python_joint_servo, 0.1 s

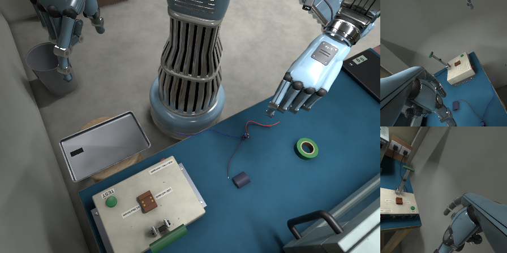R joints 75 42 -18 116 41 -115 49, 588 -114 1056, 0 0 -100, 100 0 0, 73, tips 16 23 127, 16 155 127, 7 69 82, -9 63 72, -20 61 63. L joints 27 64 19 118 76 -84 5, 522 292 967, -1 0 -100, -91 42 1, 35, tips 16 -43 128, 16 -121 127, 7 -69 82, -9 -63 72, -21 -61 63. Torso joints 280. Camera 880 139 1393, -49 -5 -87, -25 96 8
right.servo_j([1.310, 0.738, -0.312, 2.025, 0.719, -2.007, 0.851])
right.gripper.move(0.073)
right.move_thumb(0.016, 0.023, 0.127)
right.move_index(0.016, 0.155, 0.127)
right.move_middle(0.007, 0.069, 0.082)
right.move_ring(-0.009, 0.063, 0.072)
right.move_little(-0.020, 0.061, 0.063)
left.servo_j([0.476, 1.117, 0.324, 2.064, 1.321, -1.470, 0.094])
left.gripper.move(0.035)
left.move_thumb(0.016, -0.043, 0.128)
left.move_index(0.016, -0.121, 0.127)
left.move_middle(0.007, -0.069, 0.082)
left.move_ring(-0.009, -0.063, 0.072)
left.move_little(-0.021, -0.061, 0.063)
torso.move(0.280)

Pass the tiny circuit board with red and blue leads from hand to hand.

right.servo_j([1.309, 0.738, -0.311, 2.025, 0.720, -2.007, 0.850])
right.move_thumb(0.016, 0.023, 0.126)
right.move_index(0.017, 0.155, 0.127)
right.move_ring(-0.010, 0.063, 0.073)
right.move_little(-0.020, 0.061, 0.062)
left.servo_j([0.420, 1.026, 0.280, 1.982, 1.348, -1.390, -0.156])
left.gripper.move(0.020)
left.move_thumb(0.016, -0.055, 0.128)
left.move_index(0.016, -0.114, 0.127)
left.move_middle(0.007, -0.068, 0.081)
left.move_ring(-0.010, -0.063, 0.071)
left.move_little(-0.020, -0.061, 0.063)
